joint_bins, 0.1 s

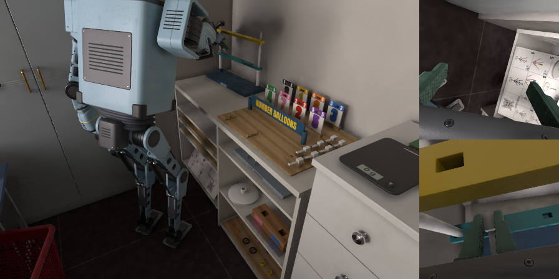R joints 75 -14 -23 47 -25 -79 56, 722 -96 968, 61 -35 -71, -50 -87 0, 15. L joints 1 26 -48 46 -137 -22 -114, 132 298 441, 55 -22 -80, 66 -48 58, 110. Torso joints 474. Base. Camera -882 -819 1435, 74 39 -55, 45 -89 -3

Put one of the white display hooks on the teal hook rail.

128 128 128 127 127 128 129 0 128 128 128 128 128 128 128 255 128 128 128 128
